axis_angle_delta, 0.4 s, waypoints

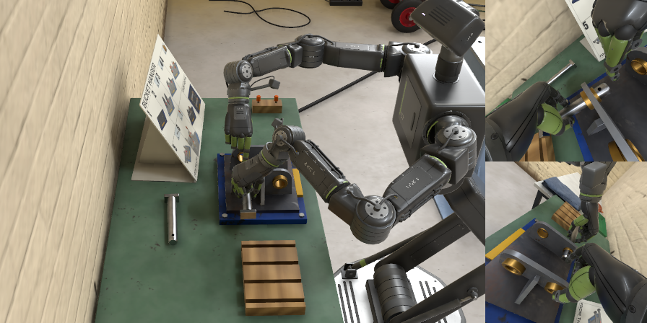R 559 21 963, -1 1 -100, -2 100 1, 44, tips 15 5 125, 15 85 126, 6 44 70, -10 41 63, -21 40 56. L 555 177 935, -4 -4 -100, -100 -2 5, 9, tips 15 -31 124, 15 -65 125, 7 -45 62, -10 -43 56, -22 -42 51. Base. Camera 646 1501 2072, -4 -79 -61, -100 3 3

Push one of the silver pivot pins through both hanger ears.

right position: 0.0 -0.4 0.0; gripper: 3.4; thumb: 0.0 0.6 -0.1; index: 0.0 -0.4 -0.1; middle: 0.0 0.0 0.2; ring: 0.0 0.0 0.1; little: 0.0 -0.1 0.1
left position: 0.0 -2.0 0.2; rotation: 0.05 -1.00 0.05 0.3; gripper: 0.0; thumb: 0.2 -2.0 -0.7; index: 0.3 1.9 -0.7; middle: 0.0 0.0 0.0; ring: 0.0 0.0 0.0; little: 0.1 0.0 0.0
base: 0.0 0.0 0.0
